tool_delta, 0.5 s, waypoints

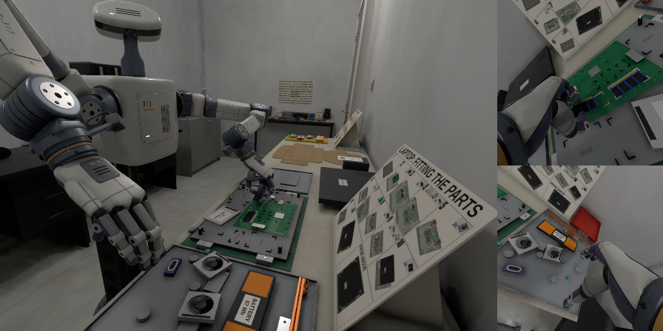R -182 230 319, 0 100 0, 94 0 -34, 96, tips 15 -12 123, 21 106 124, 4 106 125, -13 107 122, -28 104 102. L 48 350 767, -2 100 0, -93 -2 35, 14, tips 18 -26 107, 18 -65 108, 6 -45 65, -10 -42 58, -22 -41 53. Base. Camera 380, 1 30 95, 100 -3 0

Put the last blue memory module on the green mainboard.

R500500500500500500500 L517500522501499495495t500498499i501505498m500500500r500500500l500500500 B500500500
